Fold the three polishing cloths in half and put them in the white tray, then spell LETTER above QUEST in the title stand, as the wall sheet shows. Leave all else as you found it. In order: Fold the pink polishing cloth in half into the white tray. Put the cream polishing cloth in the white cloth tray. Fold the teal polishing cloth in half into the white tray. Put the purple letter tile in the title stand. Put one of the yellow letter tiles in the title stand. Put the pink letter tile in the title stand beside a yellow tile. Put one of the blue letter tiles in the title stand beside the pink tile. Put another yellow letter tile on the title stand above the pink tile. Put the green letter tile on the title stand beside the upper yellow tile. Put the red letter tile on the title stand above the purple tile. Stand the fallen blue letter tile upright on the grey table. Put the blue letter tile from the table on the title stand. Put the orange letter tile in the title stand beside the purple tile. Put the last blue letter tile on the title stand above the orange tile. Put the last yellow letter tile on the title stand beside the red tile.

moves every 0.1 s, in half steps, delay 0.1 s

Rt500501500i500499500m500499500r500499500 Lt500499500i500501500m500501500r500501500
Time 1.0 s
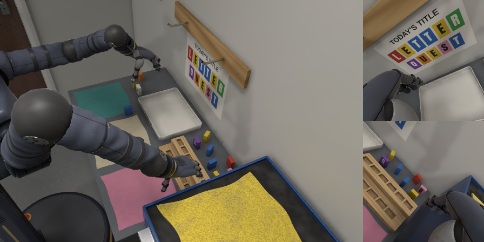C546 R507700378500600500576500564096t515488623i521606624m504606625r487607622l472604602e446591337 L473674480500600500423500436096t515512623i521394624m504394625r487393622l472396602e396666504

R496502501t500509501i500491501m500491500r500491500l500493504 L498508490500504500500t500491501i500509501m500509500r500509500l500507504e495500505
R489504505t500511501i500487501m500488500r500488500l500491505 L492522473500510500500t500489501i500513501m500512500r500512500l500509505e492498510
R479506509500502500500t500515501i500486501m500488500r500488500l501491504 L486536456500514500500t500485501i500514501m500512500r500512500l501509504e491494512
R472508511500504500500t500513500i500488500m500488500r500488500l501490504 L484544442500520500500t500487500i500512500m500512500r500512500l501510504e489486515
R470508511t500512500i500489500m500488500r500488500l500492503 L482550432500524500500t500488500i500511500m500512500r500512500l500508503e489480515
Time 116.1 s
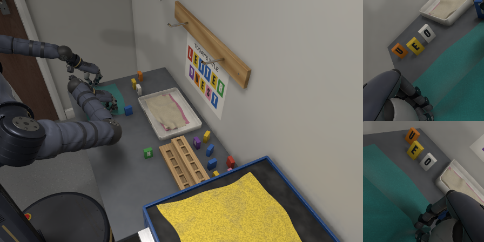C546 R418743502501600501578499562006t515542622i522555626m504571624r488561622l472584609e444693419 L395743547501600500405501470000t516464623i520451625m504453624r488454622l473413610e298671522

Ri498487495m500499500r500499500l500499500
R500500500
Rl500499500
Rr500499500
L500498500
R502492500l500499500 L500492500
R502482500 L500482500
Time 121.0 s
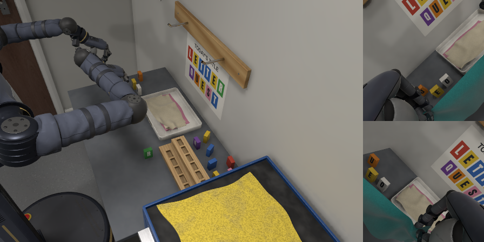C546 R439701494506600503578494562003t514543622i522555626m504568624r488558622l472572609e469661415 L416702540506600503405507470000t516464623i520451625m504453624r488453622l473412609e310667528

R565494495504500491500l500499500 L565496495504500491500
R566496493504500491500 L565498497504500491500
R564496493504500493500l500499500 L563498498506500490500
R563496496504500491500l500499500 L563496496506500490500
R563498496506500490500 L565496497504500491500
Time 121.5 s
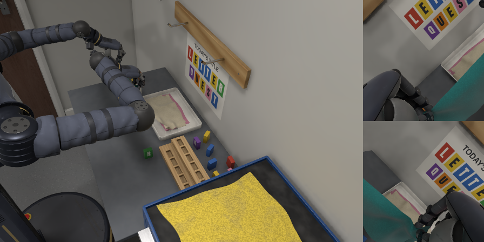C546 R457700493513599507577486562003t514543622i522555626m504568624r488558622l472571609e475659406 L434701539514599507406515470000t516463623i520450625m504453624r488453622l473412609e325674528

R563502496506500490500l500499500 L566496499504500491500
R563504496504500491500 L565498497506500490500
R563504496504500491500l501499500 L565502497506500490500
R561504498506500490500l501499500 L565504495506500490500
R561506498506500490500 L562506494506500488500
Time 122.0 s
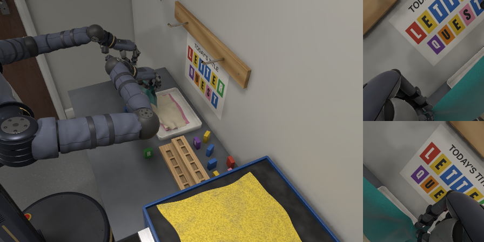C546 R475700492522597511575476561003t514543622i522555626m504568624r488558622l472570609e479659398 L452701538522597511407524472000t516463623i520450625m504453624r488453622l473412609e341678526

R563508496506500488500l500499500 L562508492506500488500
R562510494507500488500 L562510494507500488500t501482493
R562510494507500488500t503514494 L561510496507500488500
R562510494506500488500l500499500 L559510497506500488500
R563510496506500488500e506498482 L559510497506500488500
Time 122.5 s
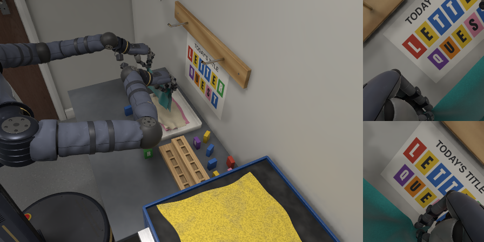C546 R493702492532593516572465560003t514544622i522555626m504568624r488558622l473569609e482661390 L470703537532593516410535473000t516463623i520450625m504453624r488453622l473412609e354682522

R564514499506500490500l500499500 L559512498507498488500
R564516503506500490500l500499500 L562514502507498488500
R561520506506500488500 L563518508506500488500
R558524509506500488500l500499500 L560522513506500488500
R548522511506500492500l500499500 L548522511504500491500
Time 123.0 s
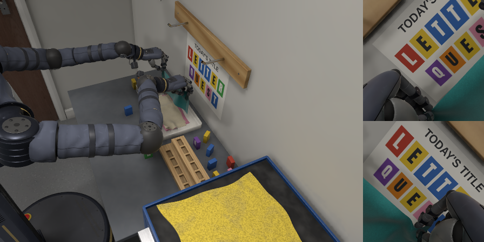C546 R511706492541589521568455558003t514544622i522555626m504568624r488558622l472567609e482663387 L488707537541589521415546475000t516463623i520450625m504453624r488453622l473412609e368685514

R536516512505500495500 L533516509503500493500
R520510508503500495500l500499500 L518508506503500495500
R507504503l500499500 L507502503
hold
R500498500l500499500
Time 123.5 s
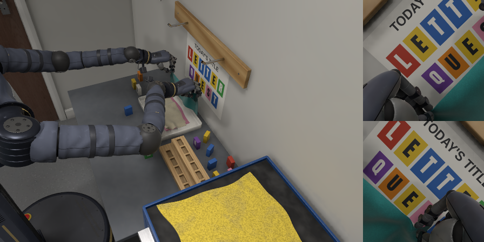C546 R520710494546586524566450556003t514544622i522555626m504568624r488558622l472566609e481666389 L496711540546586523417551477000t516463623i520450625m504453624r488453622l473412609e375684510

Rl500499500
hold
Rl500498500
hold
hold
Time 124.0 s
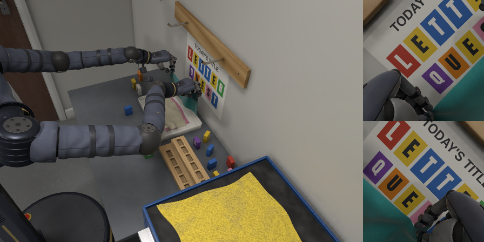C546 R520710494546586524566450556003t514544622i522555626m504568624r488558622l472564609e481666389 L496711540546586523417551477000t516463623i520450625m504453624r488453622l473412609e375684510

Rl501498500
hold
hold
R495504497r500499500l500499500e502496500 L495506497
R490510494t503515494 L492512494e490508500
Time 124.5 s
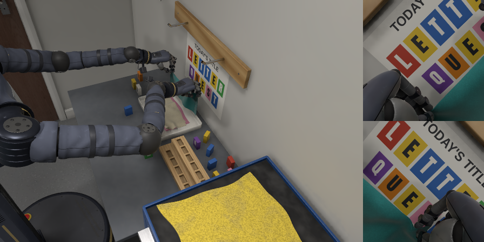C546 R520710494546586524566450556003t514544622i522555626m504568624r488558622l473562609e481666389 L496711539546586523417551477000t516463623i520450625m504453624r488453622l473412609e375684510

R483516490501500498500 L486516491501500498500e484514502
R480522486l500499500 L483520488
R481528488i498484494m500499500 L481526488
R486530491 L481526490
R486530491l500499500 L484530492
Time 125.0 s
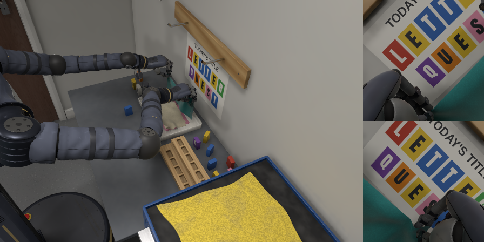C546 R515717492547585524565448556003t514544622i521555627m504568624r488557622l473560609e480669387 L492717536547585524418552477000t516463623i520450625m504453624r488453622l473412609e369690509

R485530489i499483494 L486530491
R485528489t504515494r500499500 L484528492
R484528492501502498500l500499500 L482526492501500498500
R482526492t504516493i499483493m500499500 L480524492
R477524491t504517493r500499500e497510497 L479522490
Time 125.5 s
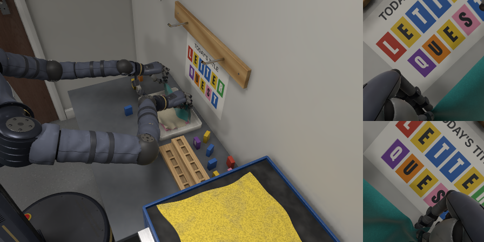C546 R511724489548584525565447555003t513543623i521555627m504568624r488556622l473559609e479674386 L488724534548584524418553477000t516463623i520450625m504453624r488453622l473412609e366695507

R479522489l500499500e499506494 L481522488
R481520488 L481526488
R479524489500500498500 L481524488501500498500
R477526491l500499500 L479524490
R475522491 L477522489
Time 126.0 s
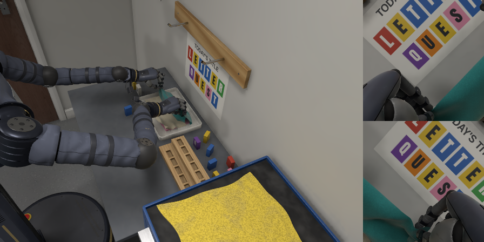C546 R505731486548584524564447555002t513544622i520556627m504567624r488555622l472558609e478677384 L482731531549584525419554478000t516463623i520450625m504453624r488453622l473412609e360701505

R477520489 L477520489
R478522487l500499500 L476520487
R476522485 L476522487
R476520485 L476522487
R478516487e499506494 L476520487
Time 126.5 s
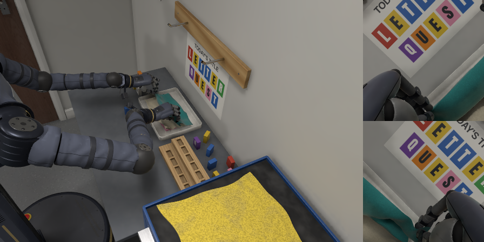C546 R498737482549584525564447555002t513544622i520556627m504567624r488555622l472557609e476682382 L475737528549584525419554478000t516463623i520450625m504453624r488453622l473412609e352707501

R476518485e499506494 L476520487
R478518487e496510493 L476520487
R481516490e495510495 L481514490
R486508493 L486508493
R491504496i499482493
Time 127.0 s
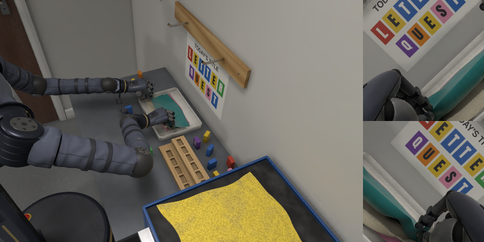C546 R493741479548584525564447555002t513544622i520556627m504567624r488555622l472557609e475684381 L470741525549584525419554478000t516463623i520450625m504453624r488453622l473412609e347710499

hold
hold
hold
R498498500 L498500499i499514494l500499500
R496496499t504506497i502491496m500502500r500505500l500505501 L495500497t500491496i500505498m500496500r499492501l499500500
R493498497t503487501i503508499m500507501r500513500l499515501 L493498497t499507500i501487501m500487500r498484501l500506500
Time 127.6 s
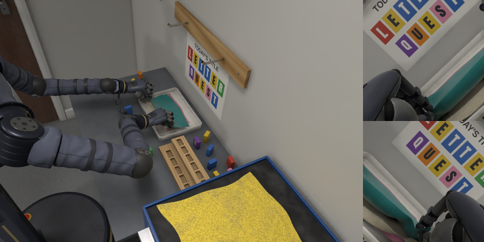C546 R492741479548584524564447555002t512544622i518556627m504567624r488555622l472557609e475685381 L469742524549584525419554478000t516463623i520450625m504453624r488453622l473411609e346711498

R495500495t503474502i502519500m500509502r500517500l500520500 L493498497t499518501i501476501m500475502r498474500l500507500
R493500496t502471502i500521499m500508501r500512500l500513500 L495498497t500522502i500476500m501480501r500474501
R493496496t500482501i500515499r500511500l501509499 L495496497t500515501i500482499m501484500r500485500l500501500
R489488496500500502500l501505499 L490488494499500502500i500493499m500492500r501494499l500502500
R485480495t500499500 L486478493t500501500r501499499l500503500
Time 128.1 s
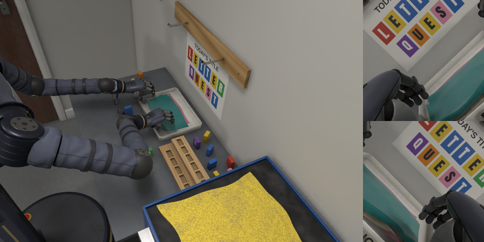C546 R490740478548584525565447555045t515517624i521577625m504577625r488576622l472578609e475685380 L467740523548584525419553477043t515483624i521424625m504426625r487423622l472418610e344711499

R482470492497500505500 L482466492499500504500
R479462490496500507500e513478493 L475462489496500507500m500499500e480480529
R475458491496500509500e514476497 L473458490494500510500
R474458494494500512500 L473458492494500512500
R472456496491500514500 L474458496493500514500
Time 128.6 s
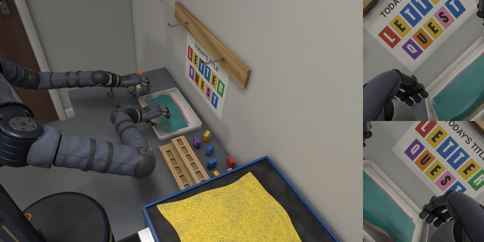C546 R484731476543588522568453556046t515517624i521577625m504577625r488577622l473580609e477681379 L461731521543588522416548476045t515483624i521424625m504423625r487423622l472421609e340707504

R472456496492500516500 L472458496492500516500
R472456494490500517500 L470458497490500519500
R470456495490500519500e510472508 L470460497490500519500
R469456497490500519500e509472512 L470460497490500519500
R469460499492500516500e506478515 L473462498490500519500
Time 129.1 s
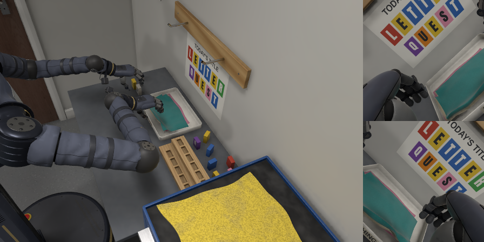C546 R475719474528595514574469560046t515517624i521577625m504577625r488577622l473580609e480675380 L452720519528595515409531472045t515483625i521424625m504423625r487423622l472421609e338699513

R475468500493500514500 L477468499493500514500
R485478499494500510500 L484476500494500510500
R492490500 L492488500
R498496500499500502500
hold
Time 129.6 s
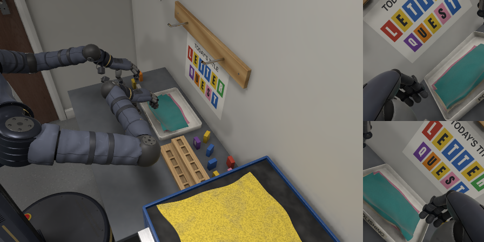C546 R470713474519598509576480561046t515517624i521577625m504577625r488577622l473580609e481671382 L447714519519598509407521471045t515483624i521424625m504423625r487423622l472421609e338693517

L500500500
R500498500 L500498500
R500490500e501490498 L500490500e501486504
R500474500e501474498 L500474500e501470504
R500460500e501460498 L500458500e500460502
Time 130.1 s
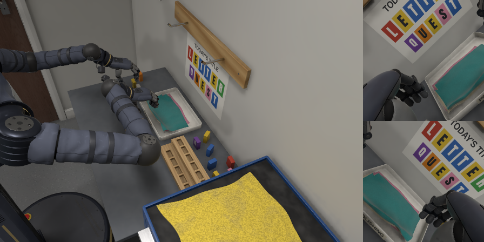C546 R470711474518598509576480561046t515517624i521577625m504577625r488577622l473580609e481670382 L447712519519598509407521470045t515483625i521424625m504423625r487423622l472421609e338692518

R500452498e502456500 L500452498e502456501
R500450498e502456500 L500450498e502458501
R500458500e500460500 L500458500e502460500
R500470500e498464499 L500470500e498462499
Re498480499 Le497478497
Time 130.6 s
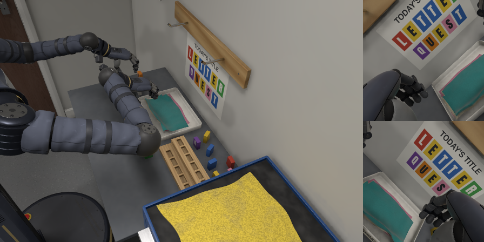C546 R470699474518598509576480561046t515517624i521577625m504577625r488577622l473580609e481659382 L447700519519598509407521471045t515483625i521424625m504423625r487423622l472421609e339681518

hold
hold
hold
hold
hold
Rt500497501i500504502m500502501r500499499
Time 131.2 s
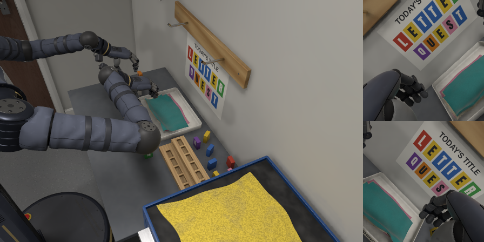C546 R470698474518598509576480561046t515517624i521577625m504577625r488577622l473580609e481656382 L447699519519598509407521471045t515483624i521424625m504423625r487423622l472421609e338678518

Rt500488501i501513502m500509501r500486494l501493500
Rt500479500i502519501m501519501r501467475l504473491
Rt500476499i503523498m502525500r502465456l506459470
Rt500482498i502516497m502520499r501479454l504468455
Rr500495473l502487462
